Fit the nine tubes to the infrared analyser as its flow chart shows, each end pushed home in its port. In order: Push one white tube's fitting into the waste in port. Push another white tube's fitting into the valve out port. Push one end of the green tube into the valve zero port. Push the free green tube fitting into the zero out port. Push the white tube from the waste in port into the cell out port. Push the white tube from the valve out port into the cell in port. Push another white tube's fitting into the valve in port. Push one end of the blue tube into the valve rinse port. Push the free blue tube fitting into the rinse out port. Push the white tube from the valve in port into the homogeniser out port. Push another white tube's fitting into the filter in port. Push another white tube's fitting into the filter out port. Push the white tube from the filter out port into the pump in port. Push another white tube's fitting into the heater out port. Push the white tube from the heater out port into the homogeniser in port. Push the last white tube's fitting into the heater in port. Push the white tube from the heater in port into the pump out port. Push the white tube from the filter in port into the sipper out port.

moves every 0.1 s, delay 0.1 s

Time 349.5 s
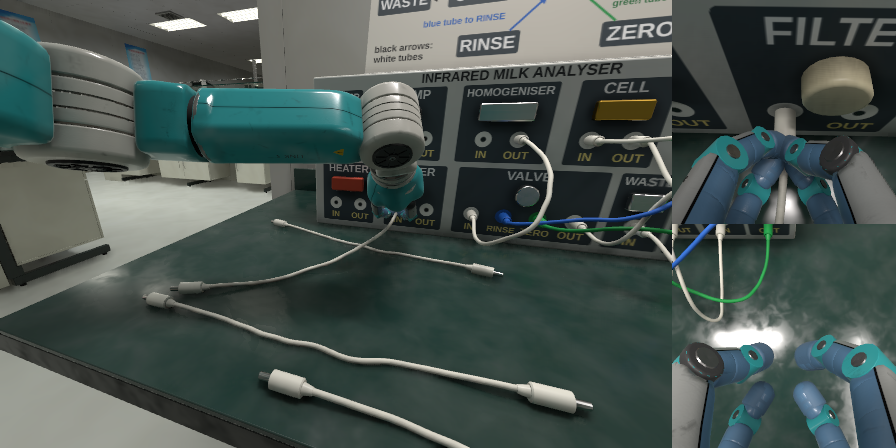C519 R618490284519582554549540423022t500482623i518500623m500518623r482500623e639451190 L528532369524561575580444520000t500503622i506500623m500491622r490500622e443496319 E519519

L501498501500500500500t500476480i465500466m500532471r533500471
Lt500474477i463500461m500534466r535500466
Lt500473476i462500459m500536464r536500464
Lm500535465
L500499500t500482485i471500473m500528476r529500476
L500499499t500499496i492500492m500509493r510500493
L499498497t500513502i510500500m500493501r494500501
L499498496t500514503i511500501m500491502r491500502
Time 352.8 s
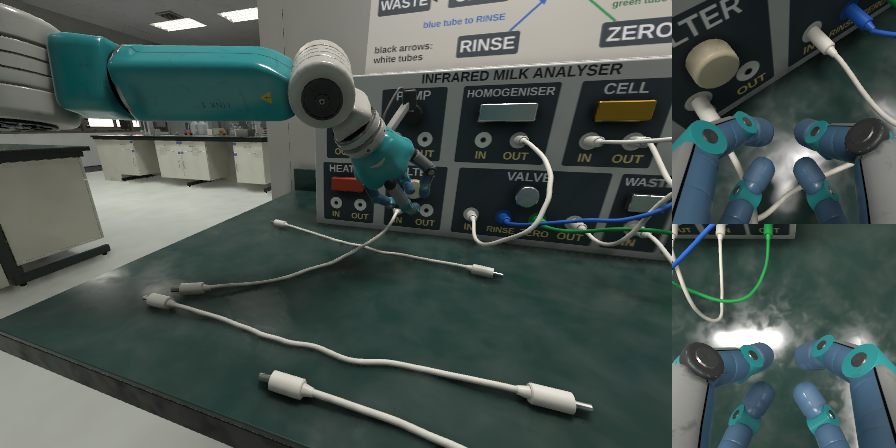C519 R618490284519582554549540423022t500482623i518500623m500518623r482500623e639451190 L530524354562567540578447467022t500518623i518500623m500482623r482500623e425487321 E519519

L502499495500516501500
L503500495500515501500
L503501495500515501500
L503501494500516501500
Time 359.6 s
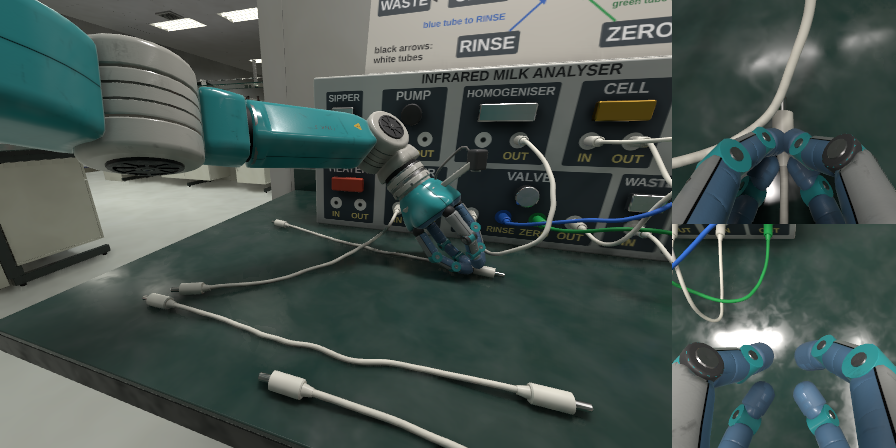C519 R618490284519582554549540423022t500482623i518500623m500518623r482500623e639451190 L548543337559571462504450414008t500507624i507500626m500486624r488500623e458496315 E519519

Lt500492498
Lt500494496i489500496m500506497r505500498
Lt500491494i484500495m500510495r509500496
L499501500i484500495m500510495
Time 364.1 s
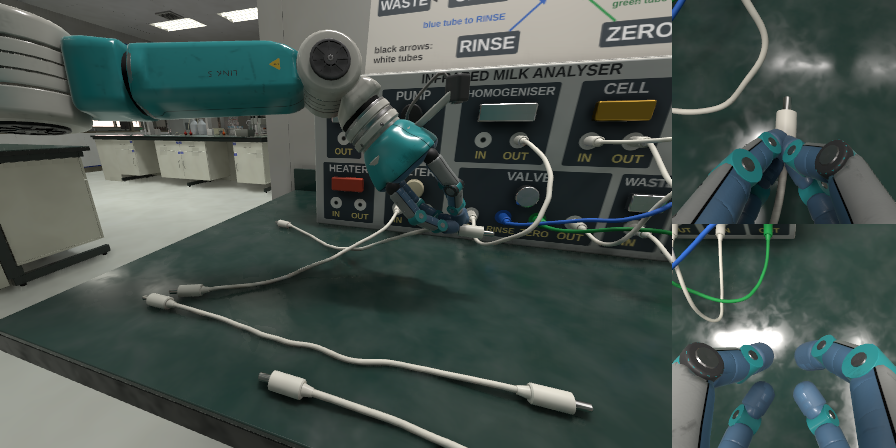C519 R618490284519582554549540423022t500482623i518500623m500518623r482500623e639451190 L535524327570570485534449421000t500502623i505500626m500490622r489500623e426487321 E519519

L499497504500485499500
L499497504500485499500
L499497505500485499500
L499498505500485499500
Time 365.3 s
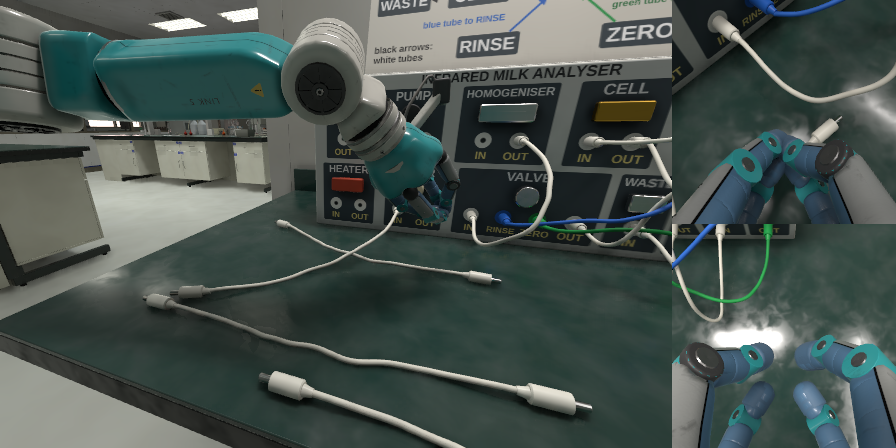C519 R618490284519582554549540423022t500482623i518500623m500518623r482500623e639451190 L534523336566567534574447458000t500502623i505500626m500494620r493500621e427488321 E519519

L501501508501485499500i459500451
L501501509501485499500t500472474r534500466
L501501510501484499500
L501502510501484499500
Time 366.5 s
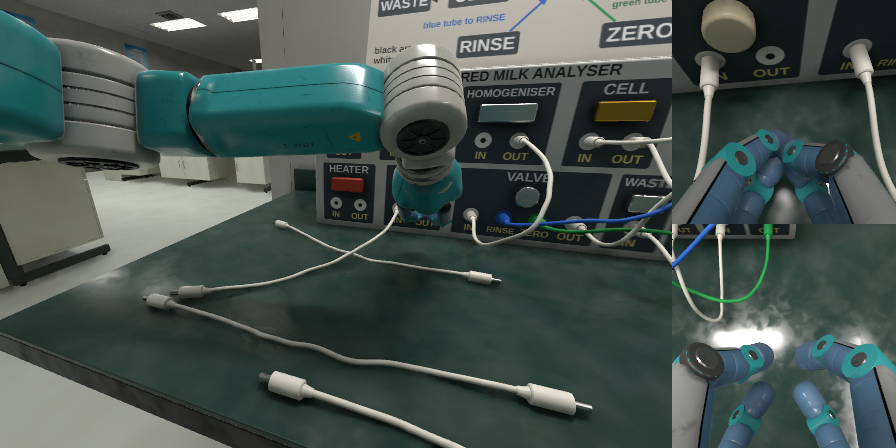C519 R618490284519582554549540423022t500482623i518500623m500518623r482500623e639451190 L536530353528564572582445517000t500502622i505500625m500494620r494500621e450494318 E519519

L503503515500493500500e514487500
L503500513
L503500509500499500500
L502499505
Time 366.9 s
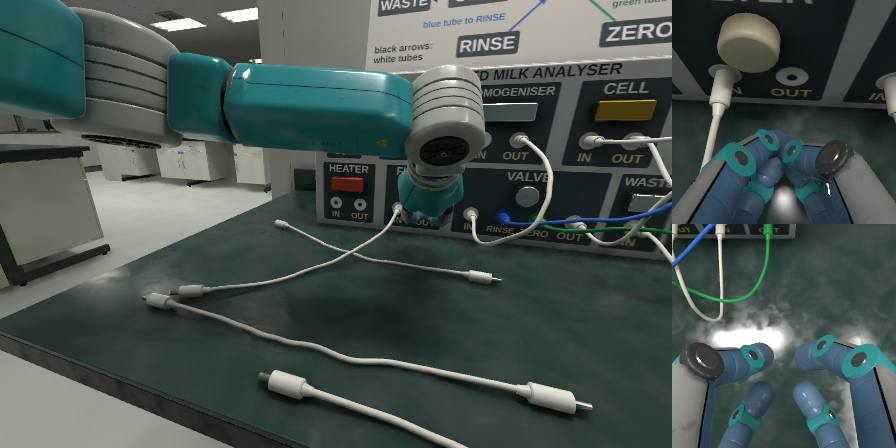C519 R618490284519582554549540423022t500482623i518500623m500518623r482500623e639451190 L537532359521564574580445524000t500502622i505500625m500494620r494500621e453491318 E519519

hold
hold
hold
hold
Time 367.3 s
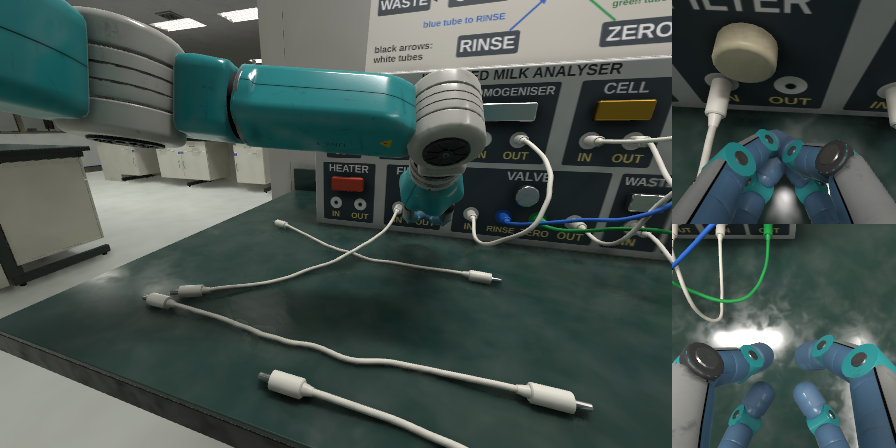C519 R618490284519582554549540423022t500482623i518500623m500518623r482500623e639451190 L538532360521564574580445524000t500502622i505500625m500494620r494500621e454491318 E519519

hold
hold
hold
hold
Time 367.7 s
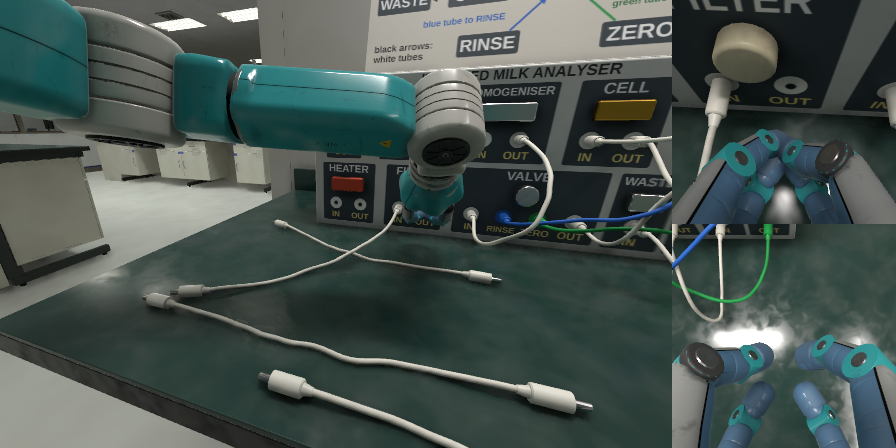C519 R618490284519582554549540423022t500482623i518500623m500518623r482500623e639451190 L538532360521564574580445524000t500502622i505500625m500494620r494500621e454491318 E519519

hold
hold
L498496496500504500500
L496493493499507500500t500472475i459500454m500532468r533500467
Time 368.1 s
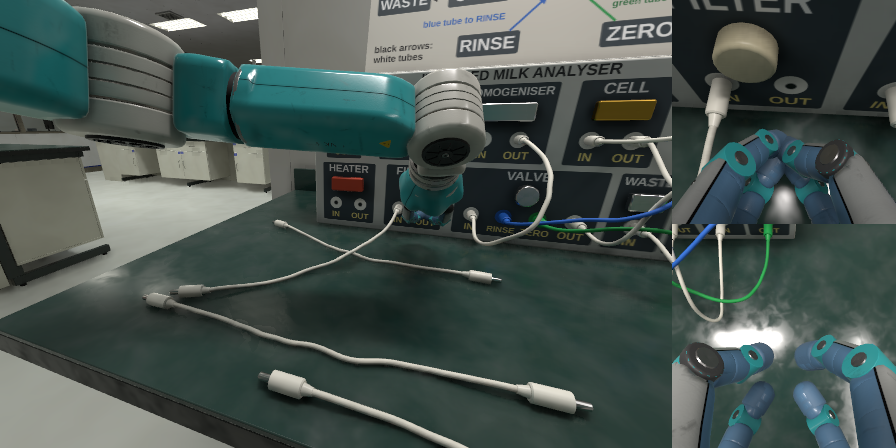C519 R618490284519582554549540423022t500482623i518500623m500518623r482500623e639451190 L538532360521564574580445524000t500502622i505500625m500494620r494500621e453491318 E519519

L494491490499511501500t500481483i467500467m500525478r526500477
L492490488499514501500t500500496i490500489m500506495r507500495
L493491487499515500500t500514501i510500498m500490503r491500502
L495492488499516500500t500514502i512500499m500488504r490500503
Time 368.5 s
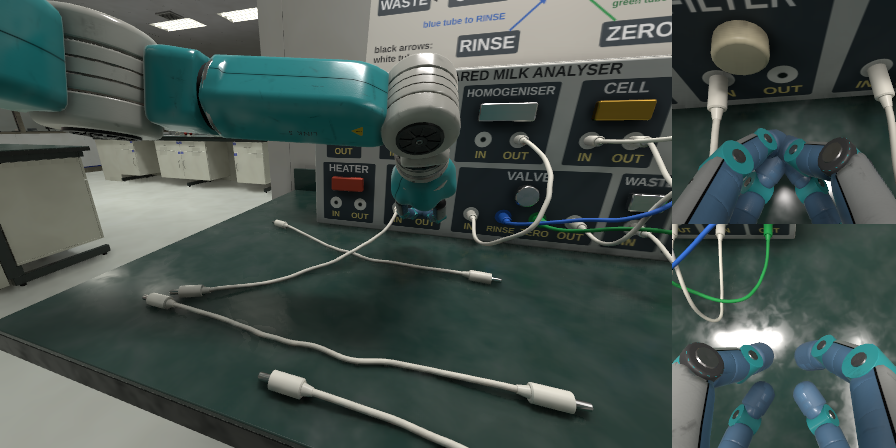C519 R618490284519582554549540423022t500482623i518500623m500518623r482500623e639451190 L535529356532565569584446512000t500504622i506500624m500494620r493500621e446489320 E519519

L497495490499516501500m500489503r491500502
L497497492499516501500
L497498493499516501500
L498498494499515501500i501500500
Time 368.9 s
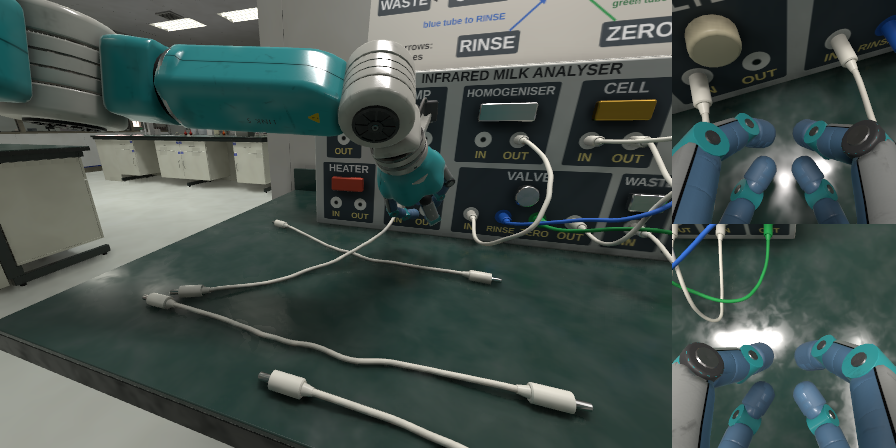C519 R618490284519582554549540423022t500482623i518500623m500518623r482500623e639451190 L534528352547566559585447492020t500517623i517500623m500483623r483500623e437487321 E519519

L498498494499515501500
L498498494500516501500
L498498495500516501500e488489501
L498499496499516501500
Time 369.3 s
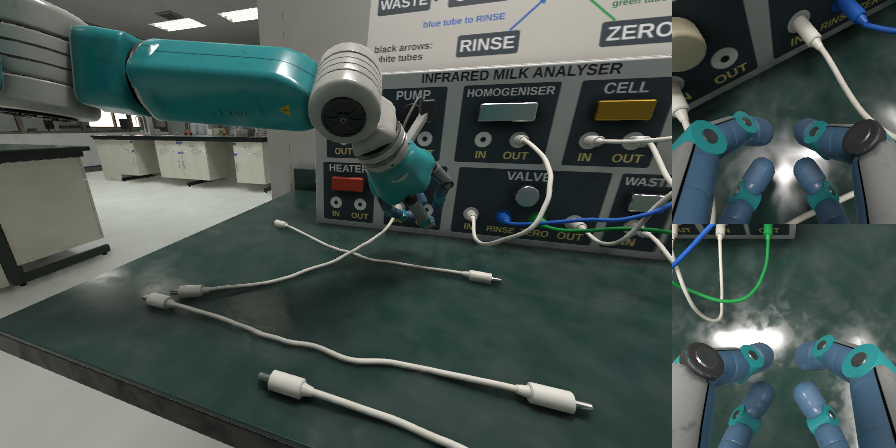C519 R618490284519582554549540423022t500482623i518500623m500518623r482500623e639451190 L534528349558567546581448473022t500517624i518500623m500482623r482500623e430485322 E519519

L499498496499516501500
L499498495499515501500
L499497495499515501500
L498498496499516501500
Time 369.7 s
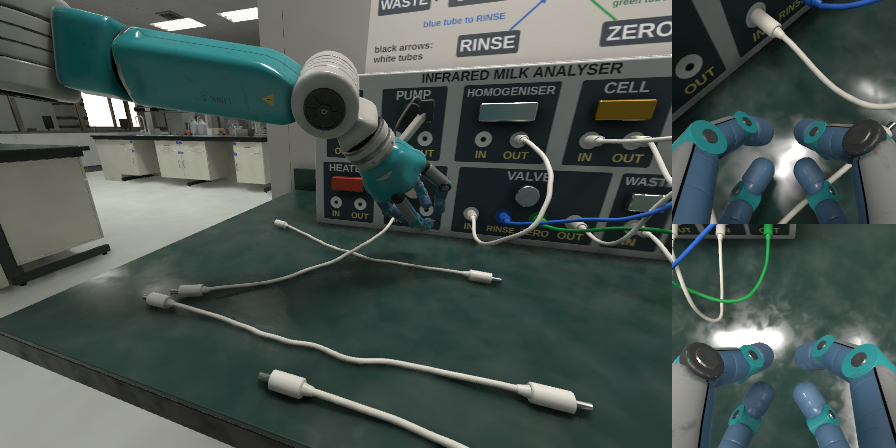C519 R618490284519582554549540423022t500482623i518500623m500518623r482500623e639451190 L533528346566569530573449455022t500517624i518500623m500482623r482500623e427480322 E519519

L499498495500516501500
L499498495500516501500
L500499495499516501500
L500499495499516501500
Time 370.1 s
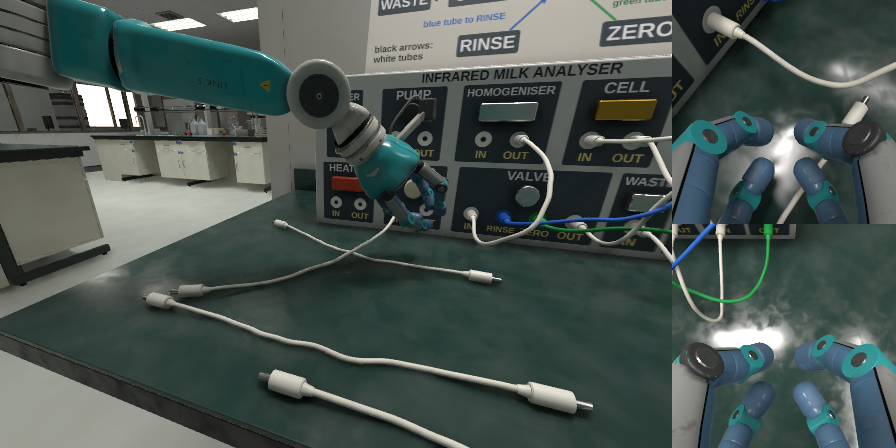C519 R618490284519582554549540423022t500482623i518500623m500518623r482500623e639451190 L533528344570570511560450437022t500517624i518500623m500482623r482500623e426478322 E519519

L500500494500516501500
L501501494500516500500
L502503493500516500500
L502505493501516500500
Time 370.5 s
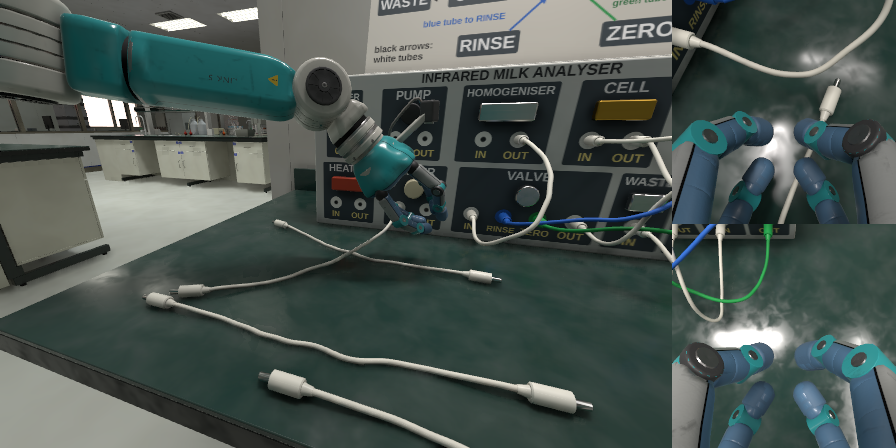C519 R618490284519582554549540423022t500482623i518500623m500518623r482500623e639451190 L533528342570571496546450427022t500517624i518500623m500482623r482500623e427482322 E519519

L503506493500516500500
L503508494500515500500
L503508494500514500500
L503507495500512500500
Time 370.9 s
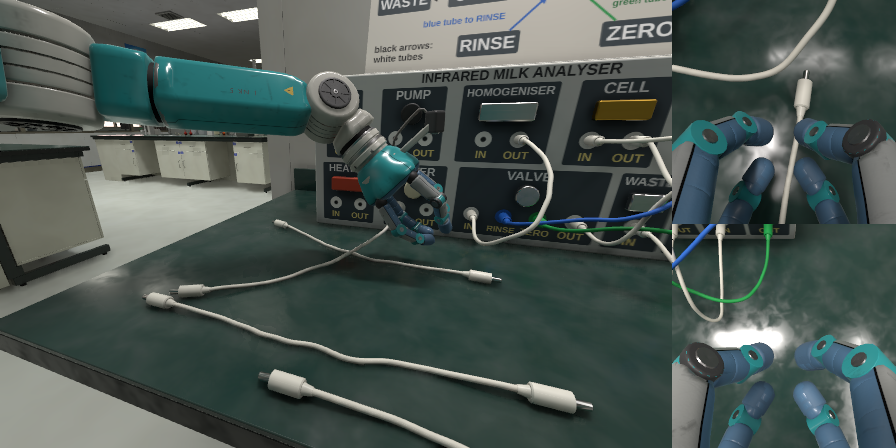C519 R618490284519582554549540423022t500482623i518500623m500518623r482500623e639451190 L534533338567571477525450417022t500517624i518500623m500482623r482500623e434489321 E519519

L502506496500509500500
L501503497501506500500
L501500498501503500500
L500498499500501500500
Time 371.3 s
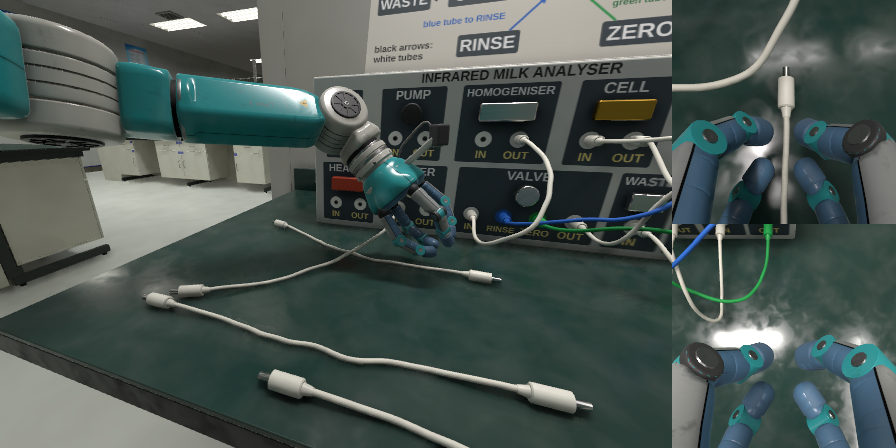C519 R618490284519582554549540423022t500482623i518500623m500518623r482500623e639451190 L535535337564571470515450415022t500517624i518500623m500482623r482500623e437491321 E519519

hold
hold
L500499499
L500501499
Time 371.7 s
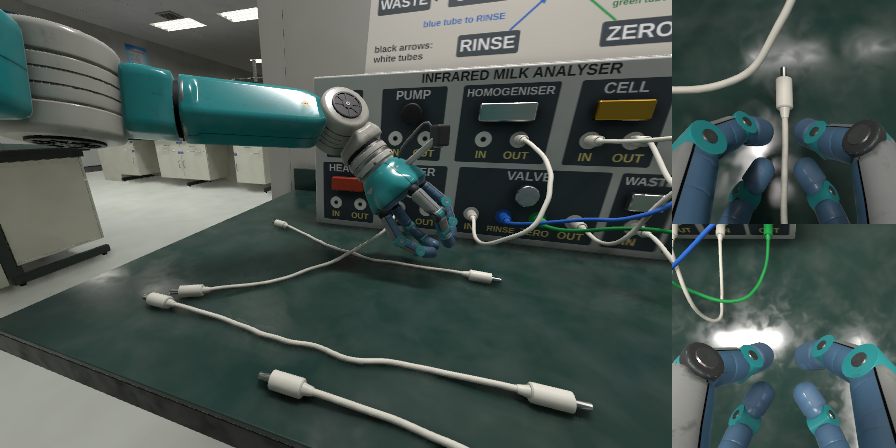C519 R618490284519582554549540423022t500482623i518500623m500518623r482500623e639451190 L535535337563571469514450415022t500517624i518500623m500482623r482500623e437491321 E519519

L501503498
L501504498500499500500
L501504498
L502503498
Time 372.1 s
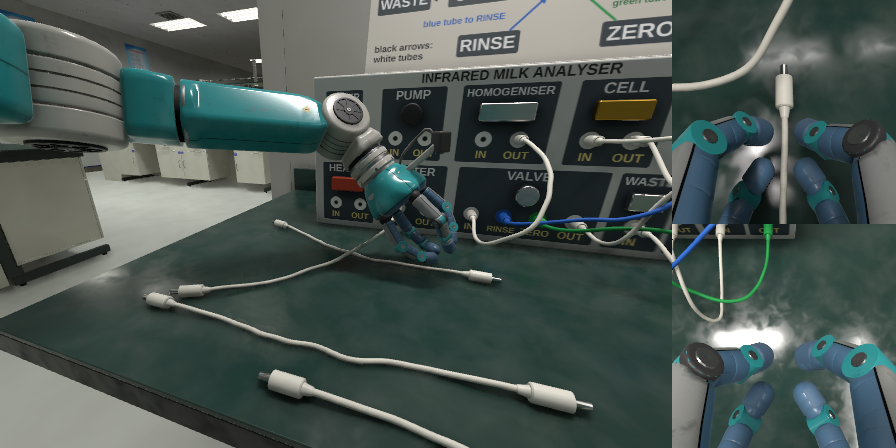C519 R618490284519582554549540423022t500482623i518500623m500518623r482500623e639451190 L536537337564571469515450415022t500517624i518500623m500482623r482500623e437492320 E519519

L502503498
L503503498500499500500
L503502498
L504501498
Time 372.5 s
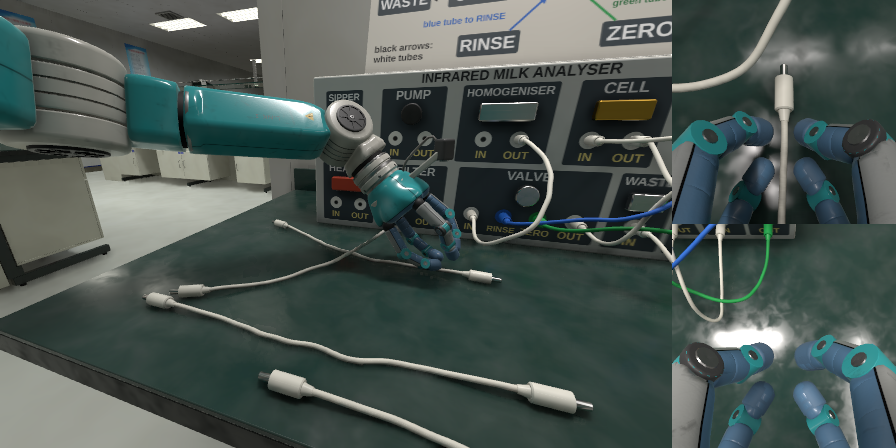C519 R618490284519582554549540423022t500482623i518500623m500518623r482500623e639451190 L537539336564571470516450415022t500517624i518500623m500482623r482500623e438493320 E519519

L504501498
L504501497
L504501497
L505500497
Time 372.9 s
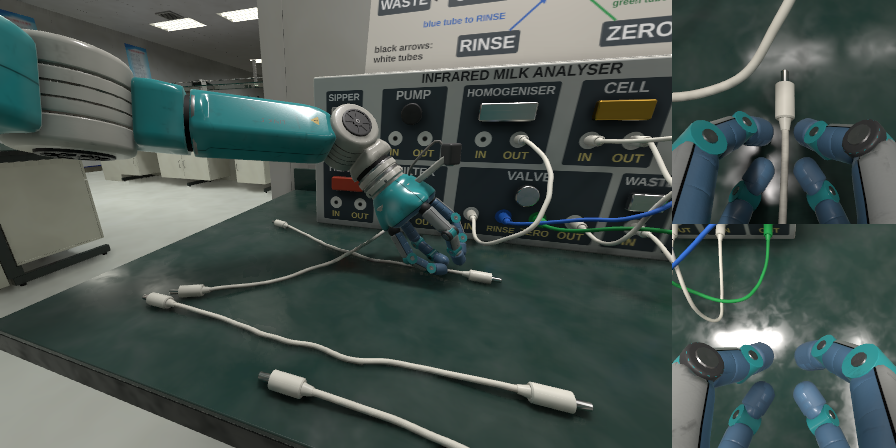C519 R618490284519582554549540423022t500482623i518500623m500518623r482500623e639451190 L539541335564571470516450415022t500517624i518500623m500482623r482500623e440494320 E519519

L505499497
L505499497
L505498497
L505498497
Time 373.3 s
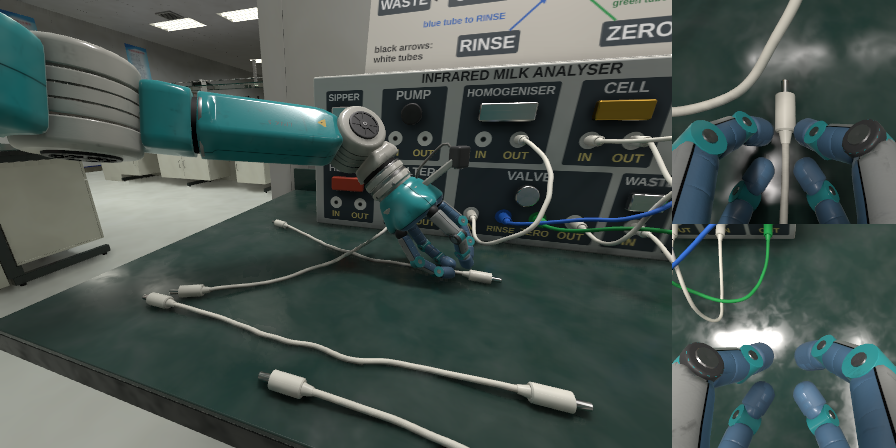C519 R618490284519582554549540423022t500482623i518500623m500518623r482500623e639451190 L541541334564571470516450415022t500517624i518500623m500482623r482500623e442494319 E519519

L505498497
L505498496
L505497496
L504498497
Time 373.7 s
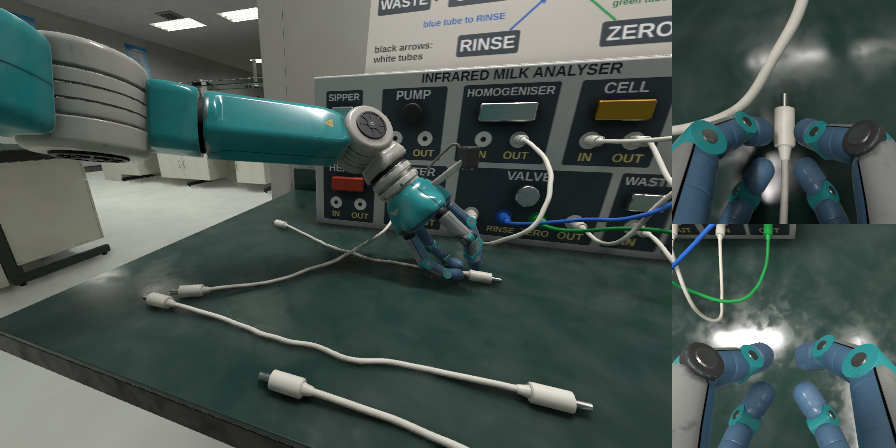C519 R618490284519582554549540423022t500482623i518500623m500518623r482500623e639451190 L543541333564571470516450415022t500517624i518500623m500482623r482500623e444494319 E519519

L502500499
L500502500
L499502500
L499502499
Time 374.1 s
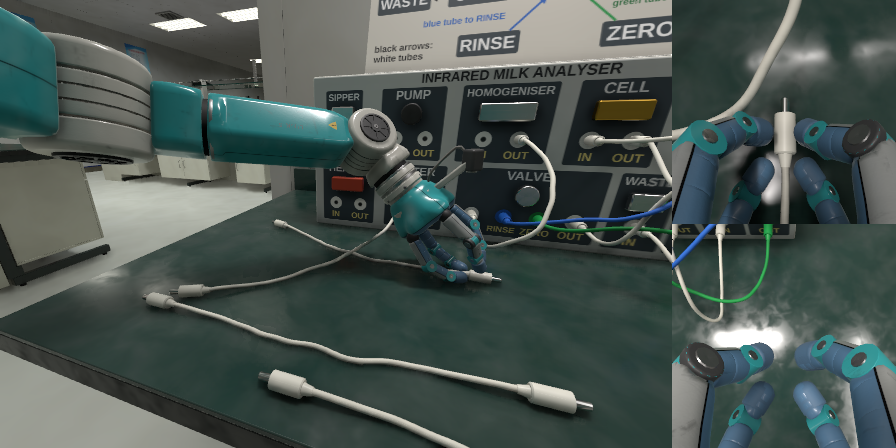C519 R618490284519582554549540423022t500482623i518500623m500518623r482500623e639451190 L544542333564571470516450415022t500517624i518500623m500482623r482500623e445495319 E519519

L499502499
L500498499m500499501
L500498500
hold
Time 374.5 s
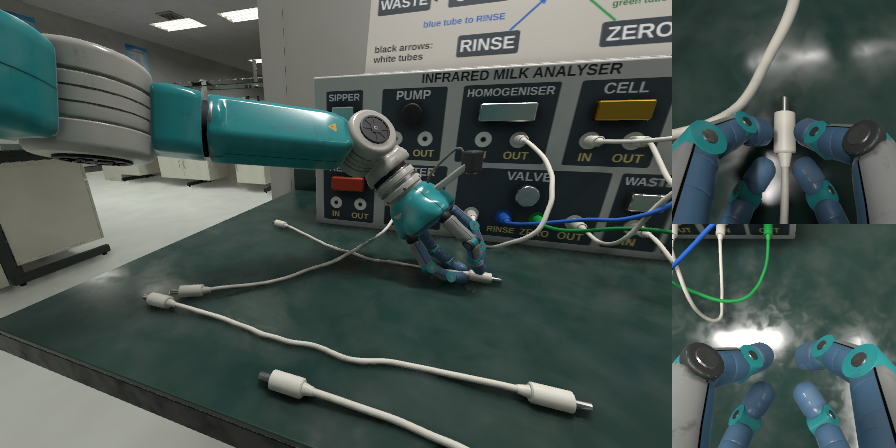C519 R618490284519582554549540423022t500482623i518500623m500518623r482500623e639451190 L544542333564571470516450415021t500517624i518500623m500483623r483500623e445495319 E519519

Lr499500501
hold
Lm500498501
Lt500496500i497500500m500502501r502500501
Lt500494499i495500500m500504500r505500500
Lt500494500i495500500m500505500r505500500
Lt500495500i495500500m500506500r506500500
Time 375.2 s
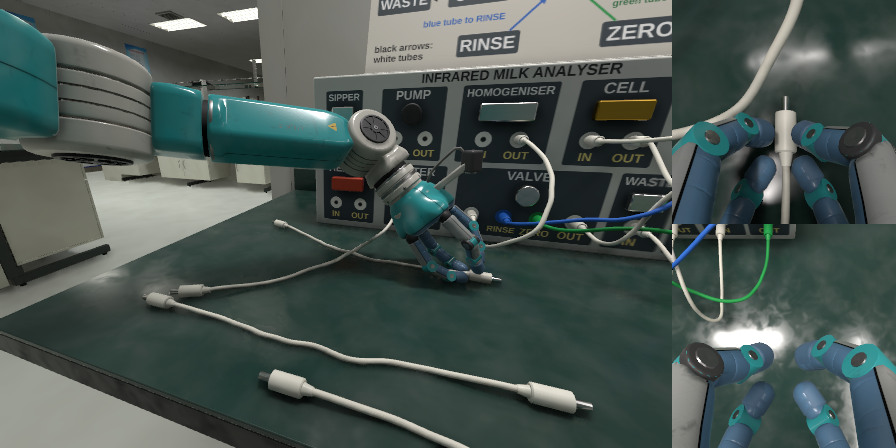C519 R618490284519582554549540423022t500482623i518500623m500518623r482500623e639451190 L544542333564571470516450415016t500514623i516500623m500485623r485500624e445495319 E519519

Lt500495500i495500500m500505500r506500500
Lt500495500i495500500m500502500r502500500
Lt500495500i494500500m500500499r501500499
Lt500495500i494500500
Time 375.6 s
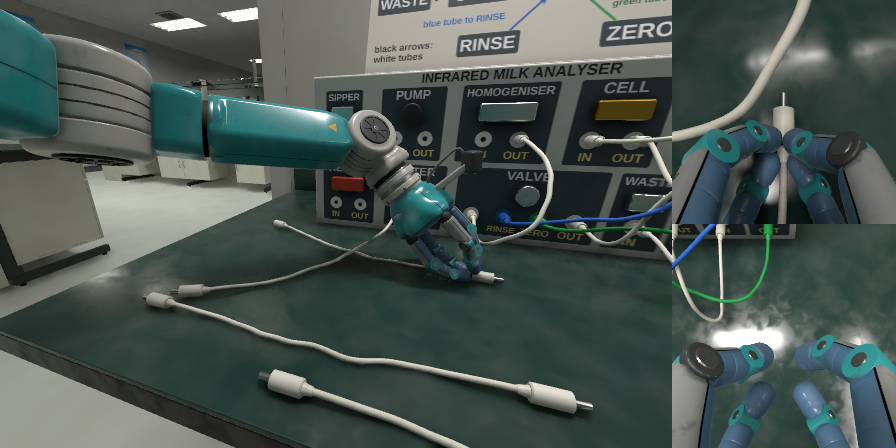C519 R618490284519582554549540423022t500482623i518500623m500518623r482500623e639451190 L544543333564571470516450415007t500508623i510500624m500488624r488500625e445495319 E519519

L499500499t500500499i493500499
L499501499i491500501
Lt500492496i487500496m500509496r509500496
L500501499500500500500t500490496i488500491m500510495r510500495
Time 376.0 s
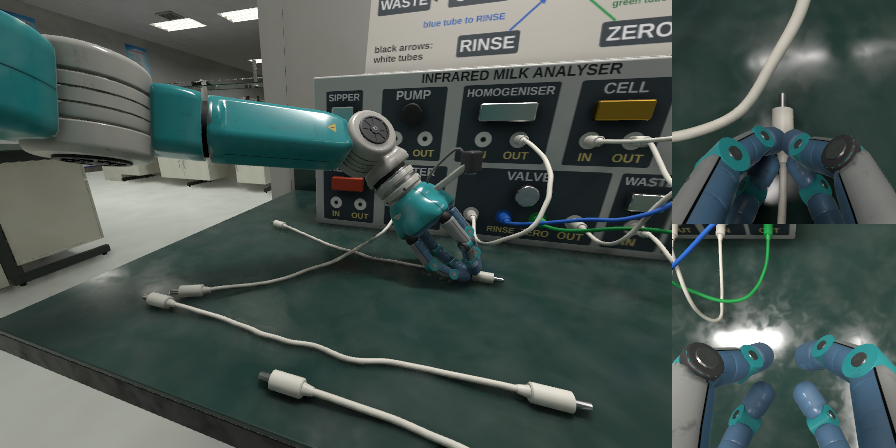C519 R618490284519582554549540423022t500482623i518500623m500518623r482500623e639451190 L544543333564571470516450415007t500508624i508500626m500487624r488500624e445495319 E519519

L500502498
hold
Lt500493496i487500492m500508496r510500495
Lt500492495i486500491m500510495r511500494
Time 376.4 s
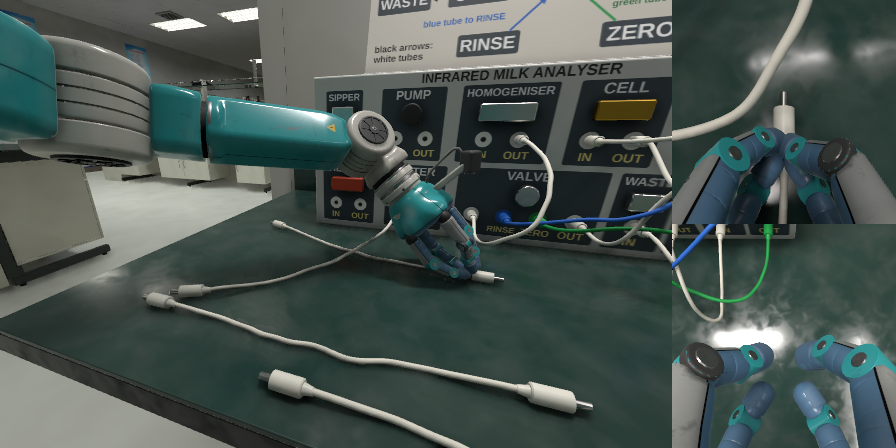C519 R618490284519582554549540423022t500482623i518500623m500518623r482500623e639451190 L544543333565570470515450415000t500504623i508500625m500490622r490500623e445495319 E519519

Lt500491495i484500490m500511494r512500493
Lt500490494i483500489m500512493r513500492
Lt500489494i482500489m500513493r515500492
Li481500488m500514492r516500491
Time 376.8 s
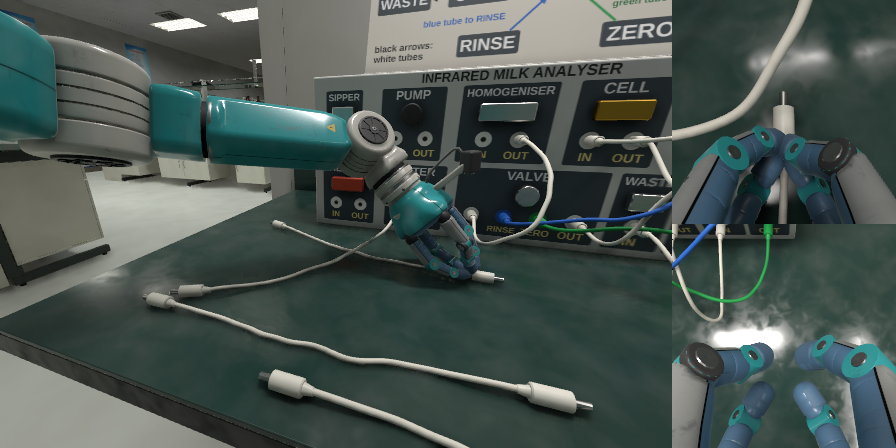C519 R618490284519582554549540423022t500482623i518500623m500518623r482500623e639451190 L544543333565570470515450415000t500504623i507500624m500491622r491500623e445495319 E519519

Lt500488493i480500487m500516491r517500490
Lt500487492i478500486m500517490r518500489
Lt500486491i477500484m500518488r519500487
Li476500483m500519487r520500486
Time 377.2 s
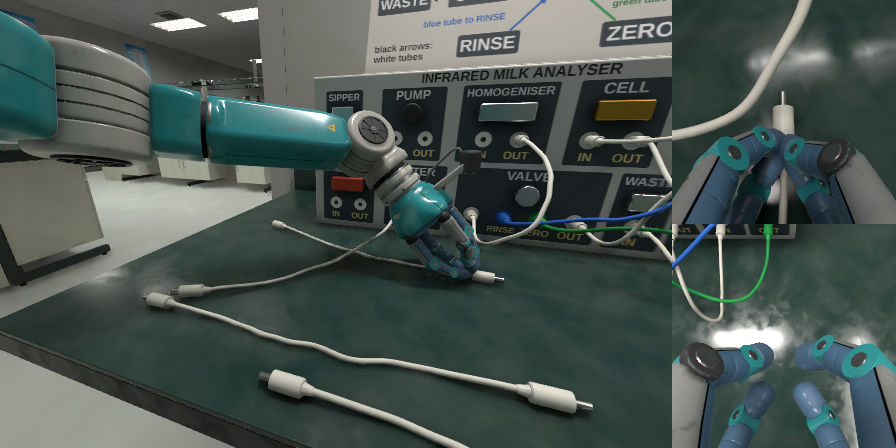C519 R618490284519582554549540423022t500482623i518500623m500518623r482500623e639451190 L544543333565570470515450415000t500503623i507500624m500491622r491500623e445495319 E519519

Lt500485490i475500482m500520487r521500486
Lt500484489i474500481m500521485r523500484
Lt500483488i473500479m500522484r524500483
Li472500478m500523483r525500482
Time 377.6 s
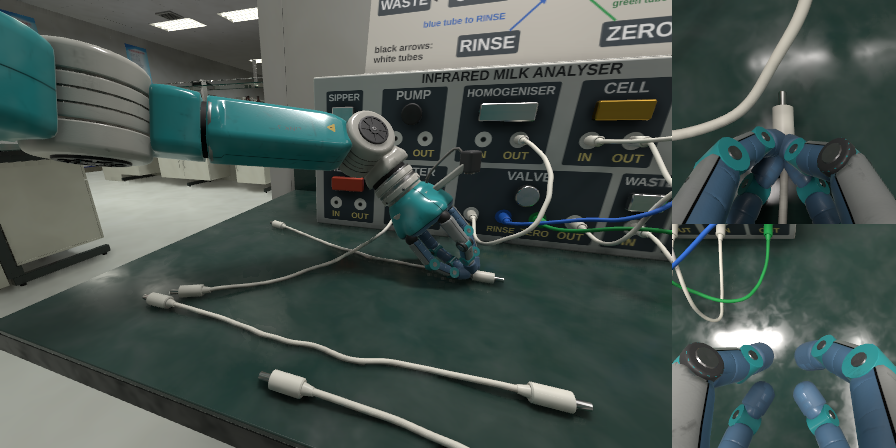C519 R618490284519582554549540423022t500482623i518500623m500518623r482500623e639451190 L544543333565570470515450415000t500503623i507500624m500491622r491500623e445495319 E519519

Lt500482487i471500477m500524482r526500481
Lt500481486i470500476m500525481r527500480
Lt500480486i470500475m500526480r528500479
Lt500480485i469500474m500527479r528500478
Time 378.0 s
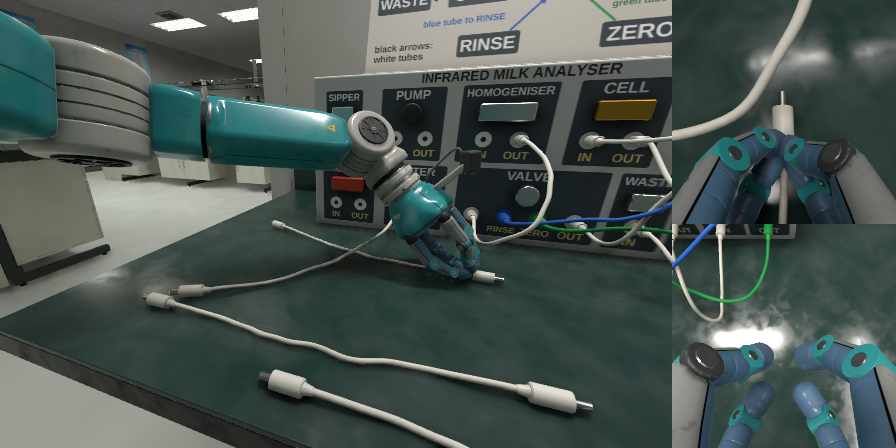C519 R618490284519582554549540423022t500482623i518500623m500518623r482500623e639451190 L544543333565570470515450415000t500503622i507500624m500491622r491500623e444495319 E519519

Lt500479484i468500472m500528478r529500476
Lt500478483i467500471m500529476r530500475
Li466500470r531500474
Lt500477482i465500468m500531474r532500473
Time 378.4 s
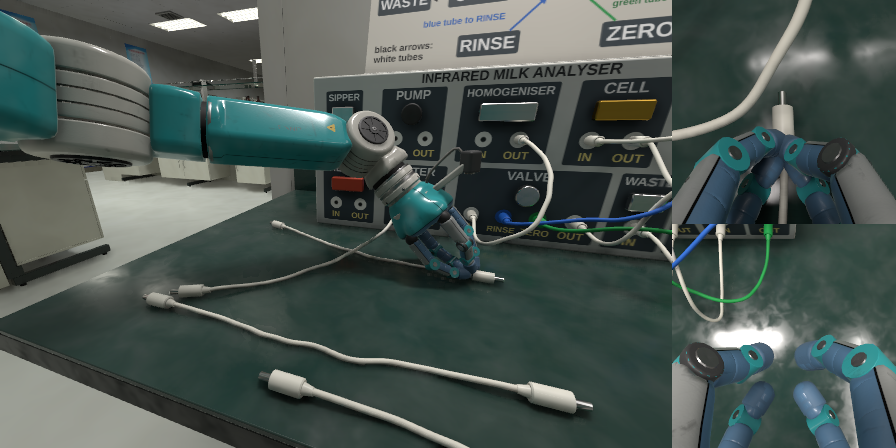C519 R618490284519582554549540423022t500482623i518500623m500518623r482500623e639451190 L544543333565570470515450415000t500503622i507500624m500491622r491500623e444495319 E519519

L499498499500500500500t500476481i465500467m500532473r533500471
L498496497t500476480i464500465m500532471r533500470
L495495494t500476480i463500464m500533470r534500469
L493493492500500501500t500479483i465500467m500530474r532500472
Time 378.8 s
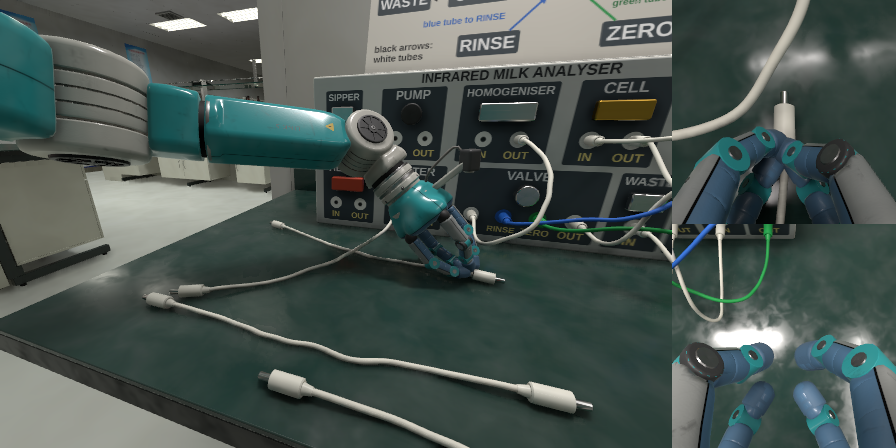C519 R618490284519582554549540423022t500482623i518500623m500518623r482500623e639451190 L544542332565570470515450415000t500501621i506500624m500492622r492500622e444495319 E519519

L491491492t500481485i467500471m500527477r529500476
L489491492
L489490493500498500500
L490489495500496500500
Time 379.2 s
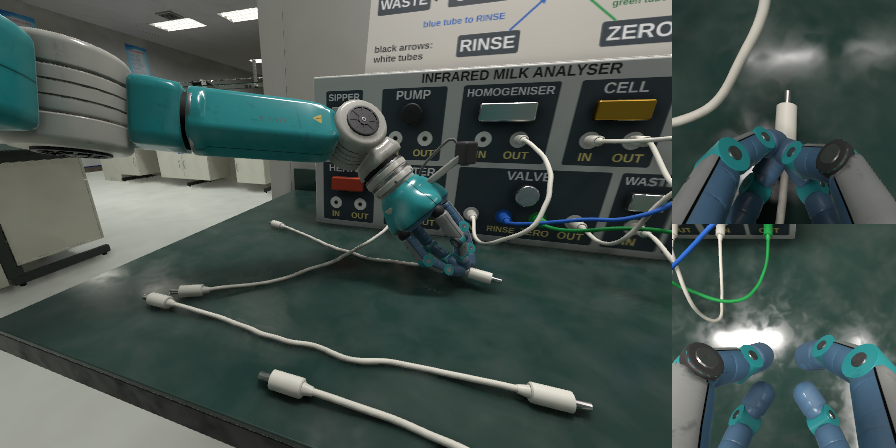C519 R618490284519582554549540423022t500482623i518500623m500518623r482500623e639451190 L539539329564571471516450415000t500501621i506500624m500492622r492500622e436492320 E519519

L491487496500495500500
L492488498500495500500
L494489499500496500500
L496491499500497500500
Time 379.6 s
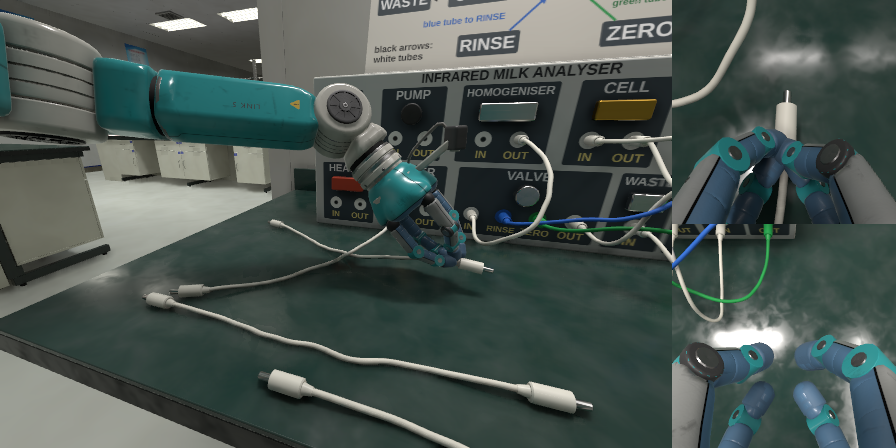C519 R618490284519582554549540423022t500482623i518500623m500518623r482500623e639451190 L536535328566571475522450416000t500501621i506500624m500492622r492500622e432490321 E519519

L498494499500498500500
L499496499500499500500
hold
hold
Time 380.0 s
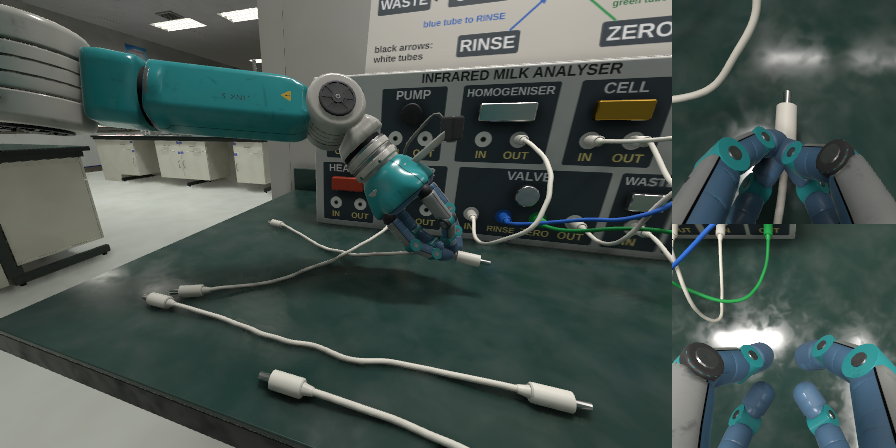C519 R618490284519582554549540423022t500482623i518500623m500518623r482500623e639451190 L535533328567571477525450417000t500501621i506500624m500492622r492500622e430488321 E519519

hold
hold
hold
hold
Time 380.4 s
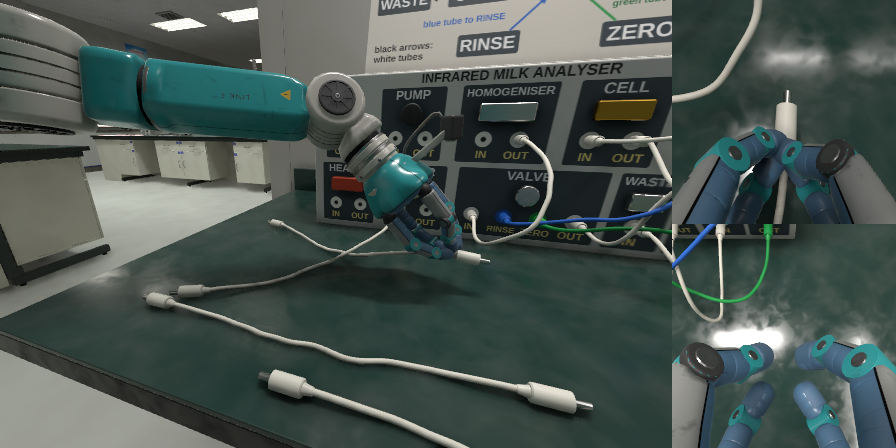C519 R618490284519582554549540423022t500482623i518500623m500518623r482500623e639451190 L535533328567571477525450417000t500501621i506500624m500492622r492500622e430488321 E519519

L500500499
L500502499
L499503499
L499503499
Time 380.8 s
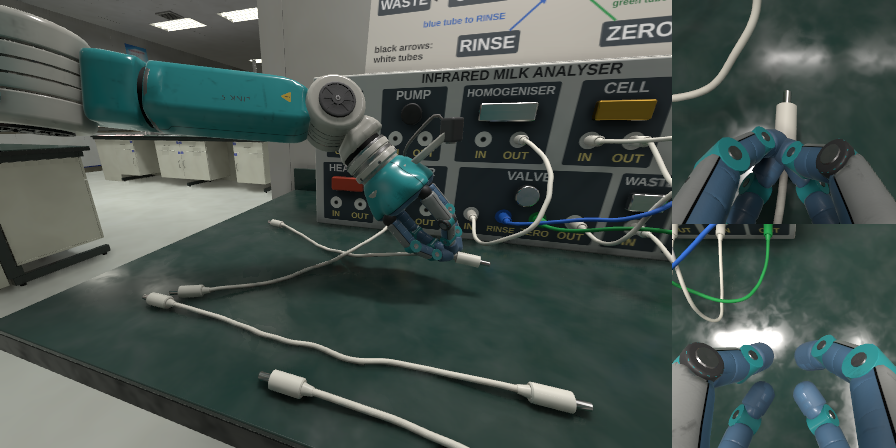C519 R618490284519582554549540423022t500482623i518500623m500518623r482500623e639451190 L535534328567571477525450417000t500501621i506500624m500492622r492500622e430488321 E519519

L500504499
L500504499
L500504499
L500503499
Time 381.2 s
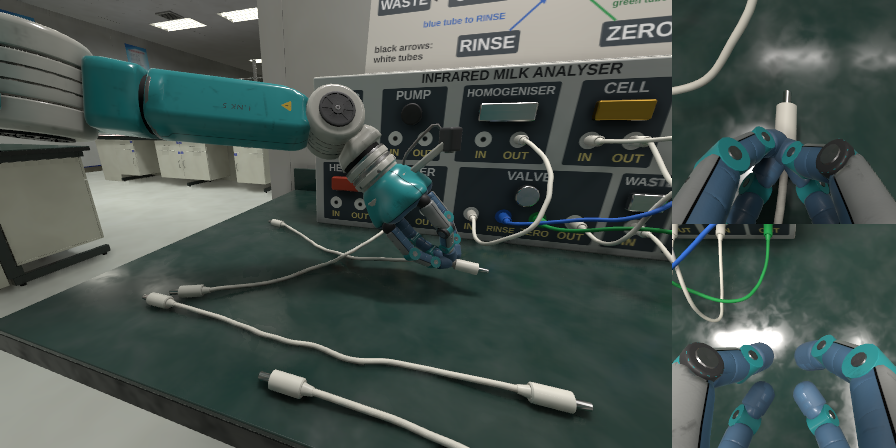C519 R618490284519582554549540423022t500482623i518500623m500518623r482500623e639451190 L535536328567571477525450417000t500501621i506500624m500492622r492500622e430490321 E519519

L500503499
L500504499
L500504499
L500503500
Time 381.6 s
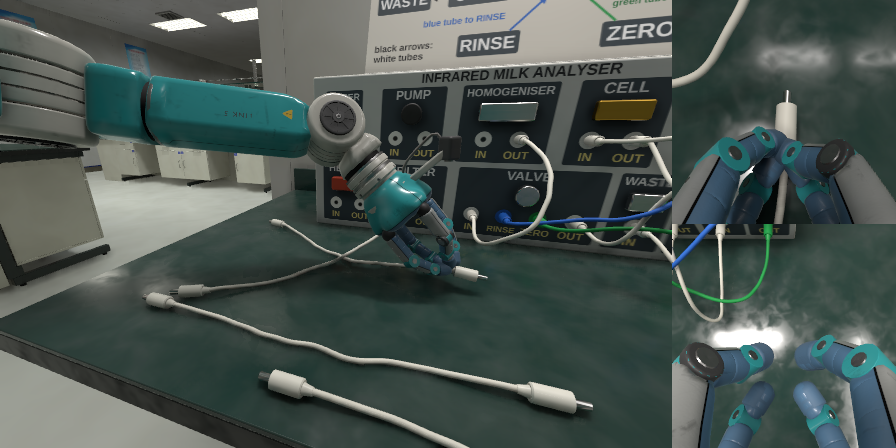C519 R618490284519582554549540423022t500482623i518500623m500518623r482500623e639451190 L535539328567571477525450417000t500501621i506500624m500492622r492500622e430491321 E519519

L499502500
L499502499
L500501499
L500501499
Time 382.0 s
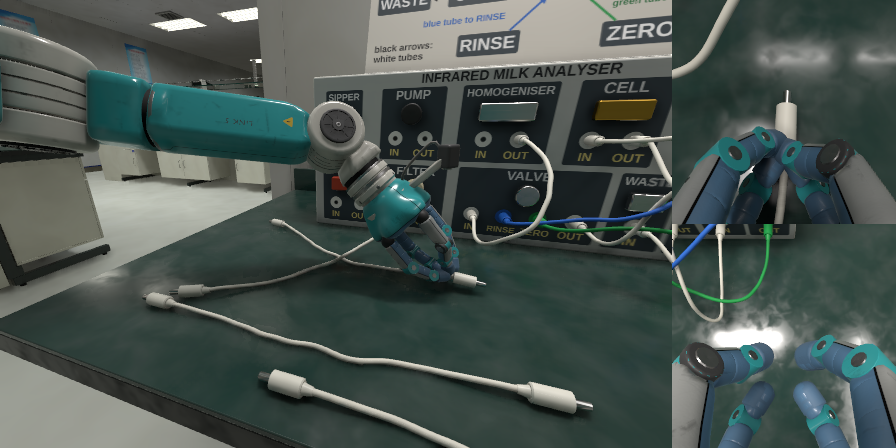C519 R618490284519582554549540423022t500482623i518500623m500518623r482500623e639451190 L535541328567571477525450417000t500501621i506500624m500492622r492500622e430492320 E519519

L499501500
L499502500
L500502499
L500502499
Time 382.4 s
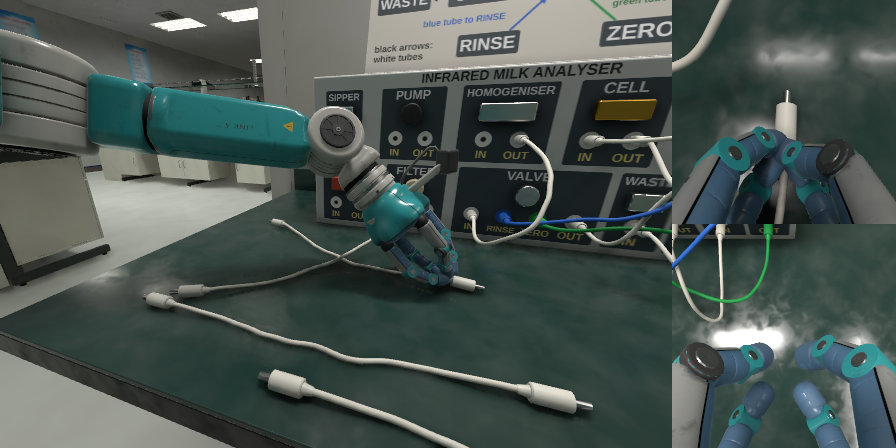C519 R618490284519582554549540423022t500482623i518500623m500518623r482500623e639451190 L535542328567571477525450417000t500501621i506500624m500492622r492500622e431493320 E519519

L500502499i466500470m500528476r530500474
L500498499t500478482i463500465m500532472r533500470
Lt500477481i463500464m500532471r534500469
hold
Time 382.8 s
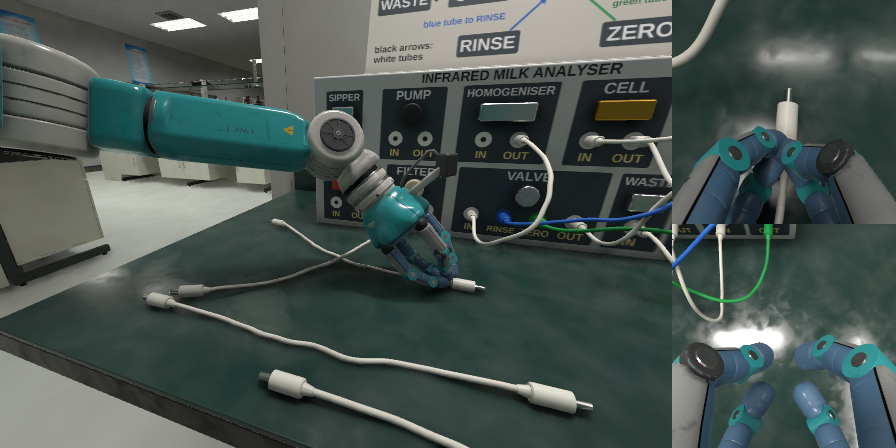C519 R618490284519582554549540423022t500482623i518500623m500518623r482500623e639451190 L535543328567571477525450417000t500501621i506500624m500492622r492500622e431494320 E519519

hold
hold
hold
L499497499t500479482i464500465m500531472r533500470
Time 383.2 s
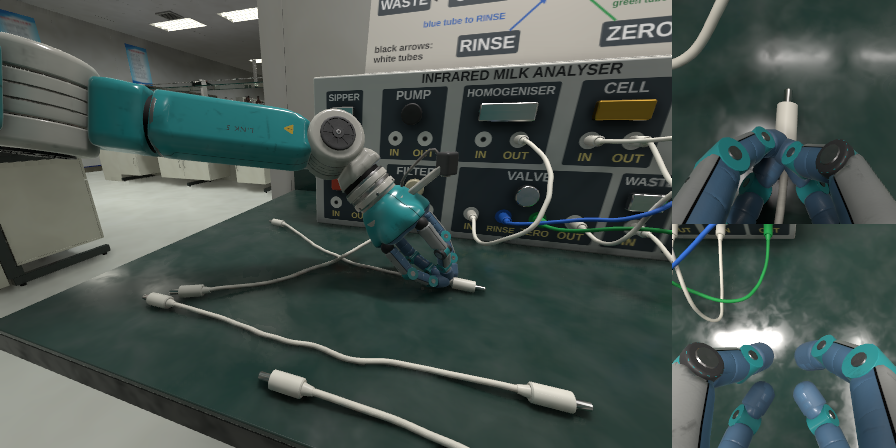C519 R618490284519582554549540423022t500482623i518500623m500518623r482500623e639451190 L535543328567571477525450417000t500501621i506500624m500492622r492500622e431493320 E519519

Lt500489490i475500479m500521483r523500482
L500496500t500506499i497500494m500503497r503500496
Lt500516502i511500499m500491501r491500500
L500497500t500515503m500489502r490500501
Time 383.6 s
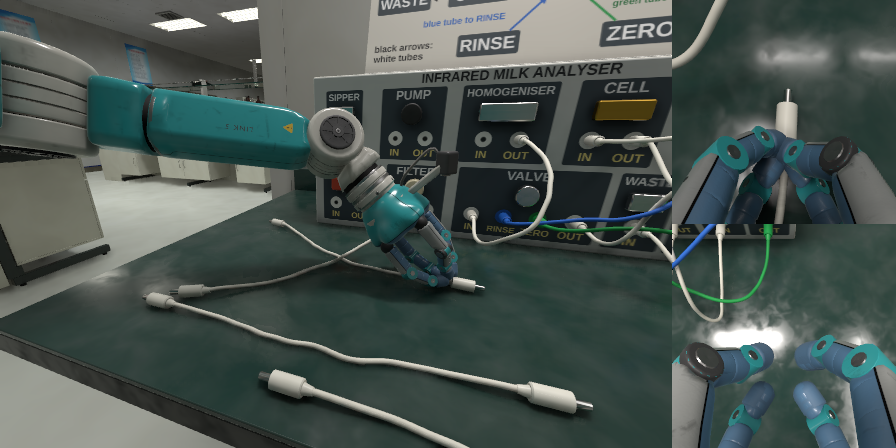C519 R618490284519582554549540423022t500482623i518500623m500518623r482500623e639451190 L535542328567571477525450417000t500503620i507500623m500492621r491500622e430493320 E519519

Lm500489502r490500502
Lt500504501i505500501m500495501r496500501
Lm500499500
Lm500501500
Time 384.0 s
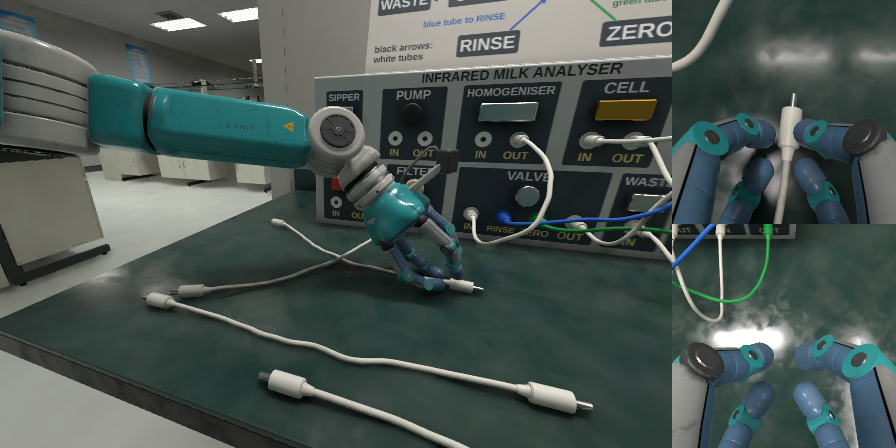C519 R618490284519582554549540423022t500482623i518500623m500518623r482500623e639451190 L535542328567571477525450417023t500517623i517500623m500481623r482500623e430493320 E519519

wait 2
L500498499500502500500
L501498498500504500500
L502498497500504500500
L502498497500504500500
